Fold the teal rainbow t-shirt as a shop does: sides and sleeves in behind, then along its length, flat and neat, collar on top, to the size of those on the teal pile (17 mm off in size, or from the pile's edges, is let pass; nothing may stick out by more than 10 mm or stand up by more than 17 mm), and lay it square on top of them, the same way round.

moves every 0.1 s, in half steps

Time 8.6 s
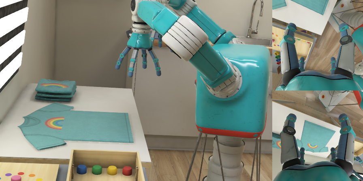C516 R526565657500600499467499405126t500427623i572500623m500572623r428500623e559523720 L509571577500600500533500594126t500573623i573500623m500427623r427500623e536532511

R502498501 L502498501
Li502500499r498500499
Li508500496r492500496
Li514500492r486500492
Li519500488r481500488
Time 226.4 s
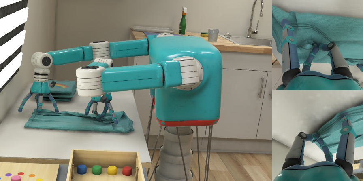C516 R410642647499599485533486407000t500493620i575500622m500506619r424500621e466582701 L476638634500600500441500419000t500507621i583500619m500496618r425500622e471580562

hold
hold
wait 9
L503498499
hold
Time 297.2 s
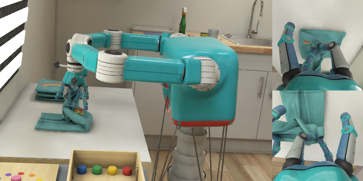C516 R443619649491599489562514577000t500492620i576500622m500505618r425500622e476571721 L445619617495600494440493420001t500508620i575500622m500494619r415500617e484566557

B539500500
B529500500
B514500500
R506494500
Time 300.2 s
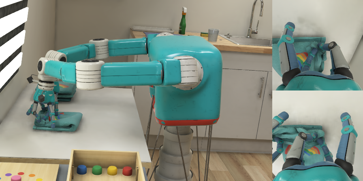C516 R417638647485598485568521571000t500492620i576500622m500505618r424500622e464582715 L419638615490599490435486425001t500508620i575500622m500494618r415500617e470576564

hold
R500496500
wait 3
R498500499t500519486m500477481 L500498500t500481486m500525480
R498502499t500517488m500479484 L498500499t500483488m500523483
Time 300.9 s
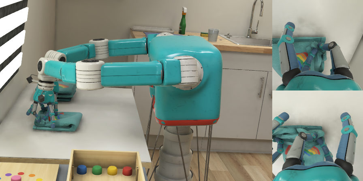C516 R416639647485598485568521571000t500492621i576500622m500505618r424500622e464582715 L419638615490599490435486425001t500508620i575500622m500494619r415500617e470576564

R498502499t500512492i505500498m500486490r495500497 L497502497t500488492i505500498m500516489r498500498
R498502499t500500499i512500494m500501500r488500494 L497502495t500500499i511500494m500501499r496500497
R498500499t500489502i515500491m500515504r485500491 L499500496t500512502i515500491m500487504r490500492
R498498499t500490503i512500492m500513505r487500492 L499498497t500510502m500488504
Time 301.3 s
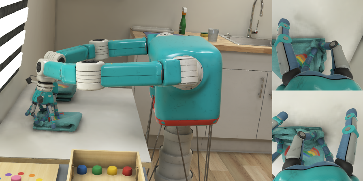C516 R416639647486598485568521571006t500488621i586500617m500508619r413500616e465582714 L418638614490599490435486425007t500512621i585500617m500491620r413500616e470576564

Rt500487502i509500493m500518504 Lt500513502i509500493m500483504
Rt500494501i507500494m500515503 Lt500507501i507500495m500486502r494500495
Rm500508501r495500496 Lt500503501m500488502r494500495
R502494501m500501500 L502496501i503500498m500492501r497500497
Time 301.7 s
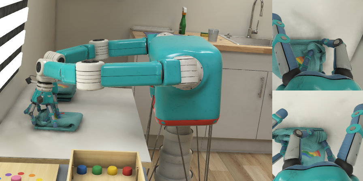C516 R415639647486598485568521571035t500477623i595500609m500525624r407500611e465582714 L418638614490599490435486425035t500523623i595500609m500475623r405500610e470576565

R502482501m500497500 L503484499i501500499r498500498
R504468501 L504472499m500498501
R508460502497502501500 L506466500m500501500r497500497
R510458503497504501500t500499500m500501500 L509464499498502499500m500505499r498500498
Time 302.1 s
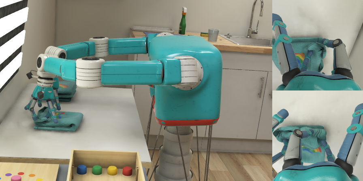C516 R416633647485598485568522570032t500477623i596500608m500523624r404500609e464579715 L419633614490599490435486425037t500523624i595500610m500472624r406500610e470574564

R515462507499510502500m500501500 L511464497498506499500t500496499i501500499m500506498
R518464508497512503500t500498500m500502500 L513466498497510501500t500491497i499500500m500511496r500500499
R522470511497514503500 L515470498497512503500t500498499i502500498m500502499r498500498
R524476512497514503500 L517476499497510501500t500496498i501500499m500507498r498500498
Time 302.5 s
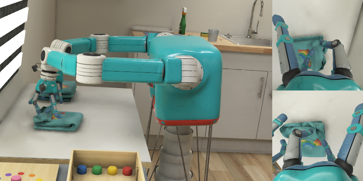C516 R420626649481597485574524562036t500475623i596500608m500525624r404500609e464576720 L422627613488599488430483431025t500517622i593500612m500479621r408500612e471570561

R522482509497510503500 L516482497499508502500t500505501i503500497m500499502
R520490508497508501500e500490519 L513486498499508502500i503500497r497500497
R513494504 L508490500i502500498
R506496502 Li502500498
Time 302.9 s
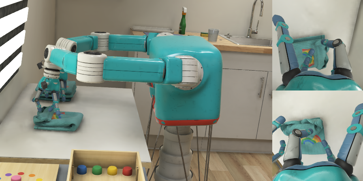C516 R423625650479596484577526558036t500475623i596500608m500525624r404500609e464574725 L424625613487598488427482434029t500521623i592500612m500479623r408500612e471568559

L502498501i502500498r494500495
Li504500496
Lr497500497
Lm500501500r499500499
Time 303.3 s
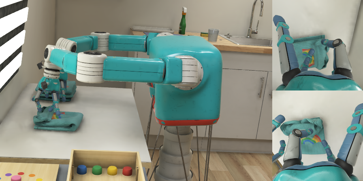C516 R423625650479597484577526558036t500475623i596500608m500525624r404500609e464575725 L424625613487598488427482434029t500522623i592500612m500479623r405500610e471568559

L508496496499506502500t500497499i504500497m500506498
L515494492499510502500t500498500i504500496m500502500r498500498
L518494489499514502500t500496499i503500497m500507498r498500498
R502496501t500502499m500498499 L519494487497516503500t500499501i502500498m500500501
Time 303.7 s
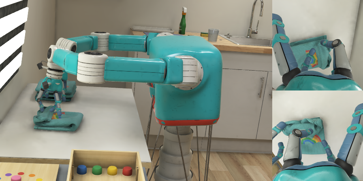C516 R423625650480597484577526558036t500475623i596500608m500525624r404500609e464575725 L426624611485598489423481439023t500519622i594500610m500483622r406500611e472567556

R505494504499504502500t500505498i498500502m500493497r501500500 L521496488497518503500t500498499i501500499m500504498
R508492509499506502500t500504500i500500501m500496500r500500499 L523496488499518504500t500493497i497500503m500511495r501500500
R512492510499508502500t500505498i499500501m500492497r501500500 L523494486499520504500t500499500i501500500m500502500r497500498
R512492510499510502500t500513494i497500503m500481491r502500502 L524494489499522504500t500495498i498500502m500508497r498500498
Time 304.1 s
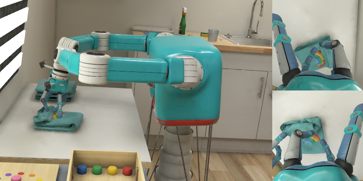C516 R425624652478596485579527555023t500481622i595500610m500517621r405500609e464574727 L431624608480597490415477453012t500515621i595500610m500489620r408500612e474566550

R512492508499510502500t500503501i500500499m500497501r498500499 L524496489499522504500t500502502i501500499m500496503r495500496
R513492506499512502500i502500498r498500499 L524496489496524505500t500494498i499500500m500508497r498500498
R513492504497512503500t500498504m500504505 L526496489496526505500t500501502i502500498m500496503r496500497
R513494500497512503500t500503501m500499502 L526496491498526506500t500499500m500502500
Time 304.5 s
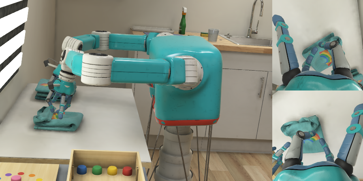C516 R427623653474596485583530547017t500484623i596500609m500515623r403500608e465574729 L436624606474596493408473470008t500513622i593500612m500491621r407500611e477566544

R514498496499514504500m500497500 L526498491498526506500t500491495i501500499m500513492r499500499
R516500490499514502500t500508496i498500502m500488494r502500501 L524498491498526506500t500498501i503500497m500500502r497500498
R516500488499514502500t500503500i501500500m500497500r501500500 L523498493498528506500
R515500486499516504500t500506497i499500501m500492496r501500501 L523498495498528508500t500501504i504500496m500494505
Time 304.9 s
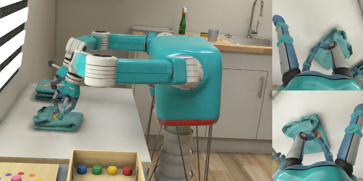C516 R430623651471595488587531537004t500490622i596500609m500508621r405500609e464574728 L441624604468595497406468490005t500511622i592500612m500492622r406500610e480565538

R516500482499516504500t500499502i500500499m500502503r498500499 L525500500500528508500t500498499i503500497m500504498r500500499
R517500480499516504500t500503499i499500500m500496498r500500501 L527500506501528509500t500492496i501500500m500513493r503500503
R517502480499516504500t500511494i499500501m500484490r503500502 L528502511503526511500t500499499i504500496m500502499r497500498
R515502479499516504500t500503501i503500497m500498502r500500499 L529506515503526511500t500496499i503500497m500504498r499500500
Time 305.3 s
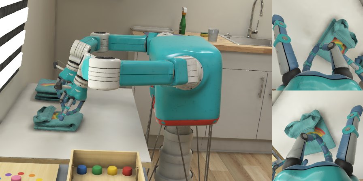C516 R433624647467594490590534526000t500494621i592500612m500503620r406500611e464575724 L446625606461592505409461509000t500508622i593500611m500496621r405500610e483566533

R513502479499514502500r498500498 L529510520501526511500t500499502i504500497m500500503r498500498
R511504478501512503500t500502502m500500503 L527510521501526511500t500498502e503508497
R512506476501512503500t500505498i503500497m500494497r499500500 L523510522503526509500t500497501e503506497
R511506472499510504500t500517489i501500499m500477483r503500502 L520512523503526509500t500496498m500504498
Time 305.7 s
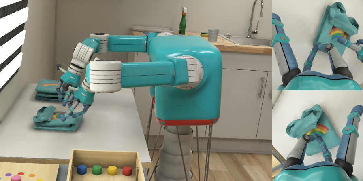C516 R435625643465594494592535518000t500494624i593500612m500505624r403500608e464575717 L451627610456589514414454525000t500507624i597500608m500495624r405500609e484567532

R506506473499510504500t500520485i497500502m500472477r505500504 L516512522501524509500t500486491i497500503m500519487r503500502
R503504476499510502500t500513492i492500506m500481488r505500504 L512512521501520509500t500483489i495500504m500524483r505500504
R505508478499510502500t500505497i491500506m500492496r505500504 L506516521503518509500t500491495i495500504m500514492r505500504
R502510482499508502500t500501499i497500502m500496498r505500504 L502520521504514508500t500497499i495500504m500504498r505500504
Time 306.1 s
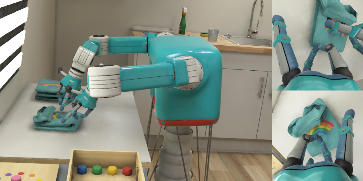C516 R436628637463593496592537510000t500495623i582500619m500504623r410500613e464577711 L453631616453585523424447538000t500505623i592500612m500497623r409500613e484571532

R498512485499506502500i503500498m500496497r506500504 L500522521503512505500t500498498i495500504r505500504
R498516487t500502498i507500495r506500504 L498522518503512505500i495500504r506500504
R497518489500502500500i508500495m500497498r504500502 L498524512503510505500i497500502
R499518491r501500501 L500526506503506505500t500492495i500500499m500511492r502500501
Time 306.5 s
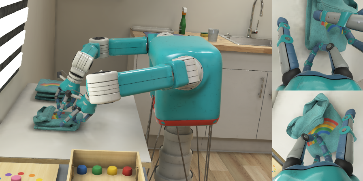C516 R435631634463593497592537508000t500494623i585500618m500504622r415500617e465579707 L452636619452583528428445542000t500506623i587500616m500496623r415500616e484576533

R500518494i505500496r499500500 L501526503t500481487i501500499m500526479
R499516496499502502500i504500497 L501522503501502503500t500472477i497500502m500535463r502500501e501516503
R499510496r499500499 L499512502t500472476i494500503m500535462r505500503e500506500
R501502498500500500500 Lr505500503
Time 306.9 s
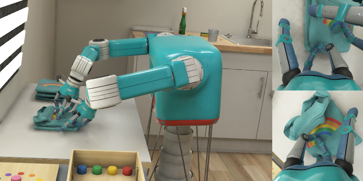C516 R435635633462593497592538507000t500494623i588500615m500504622r414500617e465581706 L452641620451582530430443543000t500505622i583500618m500498621r418500618e484580533

Lt500472477i494500503m500536463r505500503
Li496500502r505500503
Rm500497498 Lr505500502
Li497500502
Li497500502m500536462
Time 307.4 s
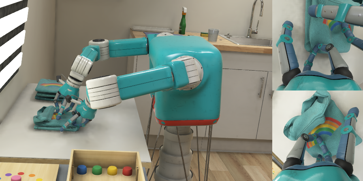C516 R435635633463593497592538507000t500494623i589500615m500504622r414500616e465581706 L452641620451582530430443543000t500504622i579500620m500498622r424500621e484580533

L500498500i497500502
hold
hold
hold
R500500500499500502500 L502500501
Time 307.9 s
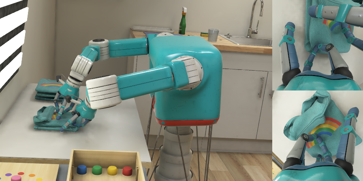C516 R435635633463593497592538507000t500494623i589500615m500504622r414500616e465581706 L452641620451582530430443543000t500504622i576500622m500498622r425500622e484580533

R496504499501500504500 L502502501
R494506498500500506500 L500502500
R495506496500500506500 L500502500
R492506498500500508500 L502502501
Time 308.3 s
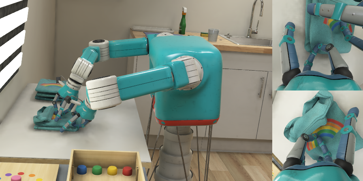C516 R433637632459591497591541507000t500494623i589500615m500504622r414500616e465582705 L452642620451582530430443543000t500505623i575500622m500498622r425500622e484581533

R490504497500500508500m500496498
R488502498498500508500t500513491i502500498m500481487r499500500 Lt500472476
R486500498498500508500t500523482i501500499m500469472r501500501
R482498498500500508500t500527477i499500500m500464463r505500503
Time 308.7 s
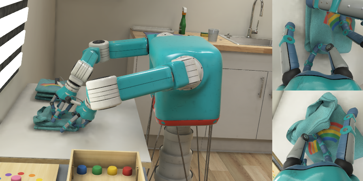C516 R430638632453588496588547506000t500495621i587500616m500503621r414500616e465582705 L452642620451582530430443543000t500505623i575500622m500499622r425500622e484581533

R480496496500500508500i499500501
R480496496500500508500t500527478i499500500r505500503
R478496497500500506500r506500503
R476496497500500506500i499500500
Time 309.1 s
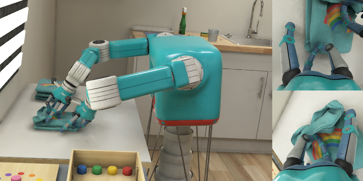C516 R424638631448586496585552506000t500496622i584500617m500502621r421500620e466582704 L452642620451582530430443543000t500505623i575500622m500499622r425500622e484581533

R476496497500500506500i495500503r504500502
R475492499i494500503r503500501
R475488499499500504500t500527477i494500503
R475484499499500504500
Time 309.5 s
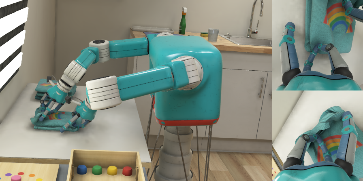C516 R419637631446584496584555506000t500496622i579500620m500503621r424500621e466582702 L452642620451582530430443543000t500505623i575500622m500499622r425500622e484581533

R475484499499500504500i496500502
R478486497
R478488497499500502500m500464463
R478490497
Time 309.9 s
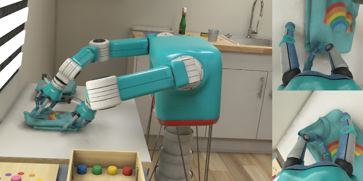C516 R413634630444583496583556506000t500496622i576500622m500503622r424500621e466580700 L452642620451582530430443543000t500505623i575500622m500499622r425500622e484581533

R480492498499500502500
R481492500501500504500
R481492500
R484494499
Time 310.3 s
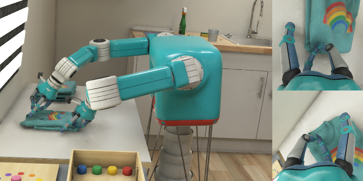C516 R408633630443582496582557506000t500497622i575500622m500503622r424500621e466580699 L452642620451582530430443543000t500505623i575500622m500499622r425500622e484581533

R488494498t500522483i496500502m500469471r505500502
R494494498t500515489i494500502m500476481r506500502
Rt500509494i494500502m500485490r506500502
Rt500502498i495500502m500495497r505500502
